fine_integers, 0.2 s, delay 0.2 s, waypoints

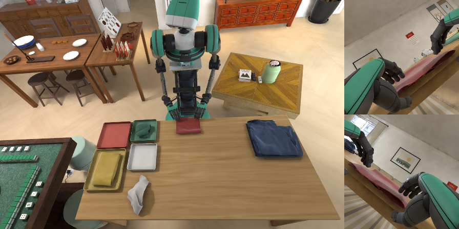R 461 -84 1, 72 32 -61, 56 25 79, 44, tips 15 18 124, 21 76 125, 4 76 125, -12 77 122, -27 79 109. L 460 66 4, 72 -32 -61, -56 25 -79, 44, tips 15 -18 124, 21 -77 125, 4 -76 125, -12 -77 121, -28 -78 109. Base. Camera 1276 -26 1108, -61 -8 -79, -1 100 -9
46064,-8438,73,13407,20640,10130,4360,1534,1775,12432,2071,7622,12535,404,7648,12542,-1222,7691,12170,-2725,7863,10900,46014,6578,392,-13334,20683,-10080,4360,1489,-1775,12441,2103,-7652,12507,377,-7618,12524,-1244,-7657,12132,-2787,-7836,10919,0,0,0

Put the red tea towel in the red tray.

47576,-7826,397,13422,20701,9997,4409,1473,1704,12430,2069,7626,12533,406,7670,12545,-1219,7691,12166,-2730,7873,10900,47582,6011,729,-13345,20688,-10066,4372,1513,-1771,12442,2100,-7655,12505,380,-7620,12520,-1241,-7659,12129,-2781,-7850,10918,-2,-4,0
